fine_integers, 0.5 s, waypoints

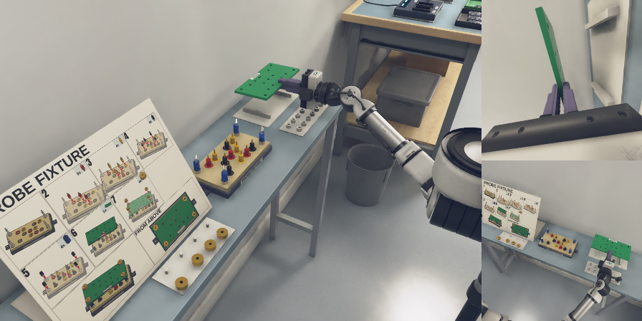R 796 -456 100, 100 0 -3, -3 0 -100, 8. Base. Camera 303 619 710, 41 -68 -61, -86 -51 -1
79559,-45571,9951,-12322,12327,-11925,786,0,0,0

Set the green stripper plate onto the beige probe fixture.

75152,-26921,10585,-12087,12069,-12053,36,4,6,1
